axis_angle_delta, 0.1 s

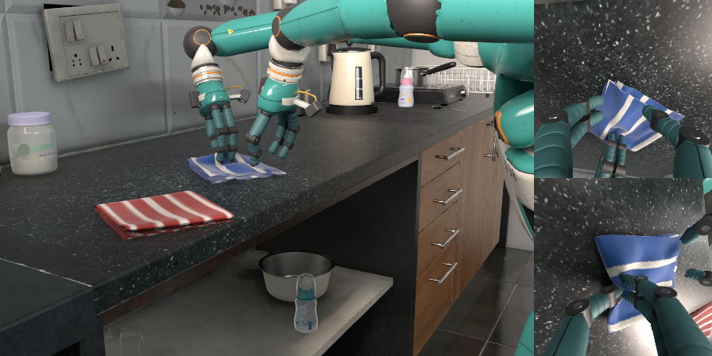R 519 -428 865, -12 38 -92, -26 88 40, 0, tips 0 -7 146, 12 6 147, -12 4 147. L 453 -327 883, 14 -30 -94, 76 64 -9, 52, tips 0 35 145, 12 -34 147, -12 -34 147. Camera 682 699 1078, -21 -95 -22, -98 22 -1

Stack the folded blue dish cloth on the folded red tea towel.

right position: 0.0 0.0 0.0; thumb: 0.0 3.3 -2.2; index: 0.0 -2.6 -1.5; middle: 0.0 -2.6 -1.6
left position: 0.0 0.0 0.0; rotation: 0.81 0.07 -0.59 0.4; gripper: 5.3; thumb: 0.0 0.1 0.0; index: 0.0 0.0 0.0; middle: 0.0 0.0 0.0
